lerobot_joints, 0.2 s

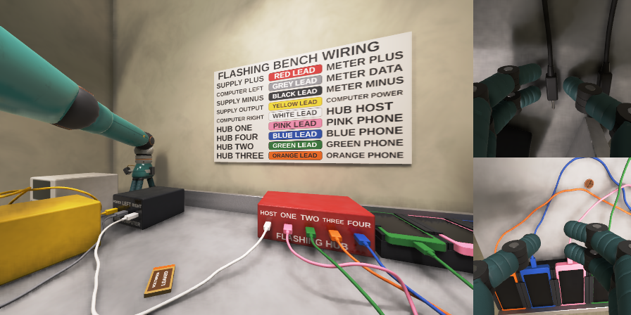R joints 119 75 -68 111 111 -100 -36, 447 -194 214, 0 0 -100, -21 98 0, 21, tips 0 -19 146, 12 19 147, -12 19 147. L joints 82 87 -79 34 -67 80 -8, 460 711 19, 0 0 -100, 89 46 0, 19, tips 0 19 145, 12 -18 146, -12 -18 146. Torso joints 407. Base. Head 36 0. Camera 172 53 188, 81 59 0, 59 -81 0
{"right_j1.pos": 118.8, "right_j2.pos": 74.5, "right_j3.pos": -67.9, "right_j4.pos": 110.9, "right_j5.pos": 110.5, "right_j6.pos": -99.7, "right_j7.pos": -36.3, "right_grip.pos": 17, "right_thumb_x.pos": 0.0, "right_thumb_y.pos": -19.3, "right_thumb_z.pos": 145.6, "right_index_x.pos": 11.5, "right_index_y.pos": 18.7, "right_index_z.pos": 146.6, "right_middle_x.pos": -11.5, "right_middle_y.pos": 18.8, "right_middle_z.pos": 146.8, "left_j1.pos": 81.7, "left_j2.pos": 87.0, "left_j3.pos": -78.9, "left_j4.pos": 34.1, "left_j5.pos": -66.6, "left_j6.pos": 80.0, "left_j7.pos": -7.8, "left_grip.pos": 15, "left_thumb_x.pos": 0.0, "left_thumb_y.pos": 18.9, "left_thumb_z.pos": 145.2, "left_index_x.pos": 11.5, "left_index_y.pos": -17.6, "left_index_z.pos": 146.4, "left_middle_x.pos": -11.5, "left_middle_y.pos": -17.7, "left_middle_z.pos": 146.4, "t1.pos": 406.7, "forward.pos": 0.0, "left.pos": 0.0, "turn_left.pos": 0.0, "pan.pos": 36.0, "tilt.pos": 0.0}

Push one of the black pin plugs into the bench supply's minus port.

{"right_j1.pos": 118.8, "right_j2.pos": 74.5, "right_j3.pos": -67.9, "right_j4.pos": 110.9, "right_j5.pos": 110.5, "right_j6.pos": -99.7, "right_j7.pos": -36.3, "right_grip.pos": 17, "right_thumb_x.pos": 0.0, "right_thumb_y.pos": -19.3, "right_thumb_z.pos": 145.6, "right_index_x.pos": 11.5, "right_index_y.pos": 18.4, "right_index_z.pos": 147.0, "right_middle_x.pos": -11.5, "right_middle_y.pos": 18.3, "right_middle_z.pos": 146.9, "left_j1.pos": 81.3, "left_j2.pos": 86.7, "left_j3.pos": -78.8, "left_j4.pos": 33.8, "left_j5.pos": -66.4, "left_j6.pos": 79.7, "left_j7.pos": -8.0, "left_grip.pos": 15, "left_thumb_x.pos": 0.0, "left_thumb_y.pos": 19.6, "left_thumb_z.pos": 144.9, "left_index_x.pos": 11.5, "left_index_y.pos": -17.4, "left_index_z.pos": 146.4, "left_middle_x.pos": -11.5, "left_middle_y.pos": -17.8, "left_middle_z.pos": 146.5, "t1.pos": 406.7, "forward.pos": 0.1, "left.pos": 0.0, "turn_left.pos": 0.0, "pan.pos": 35.9, "tilt.pos": 0.0}
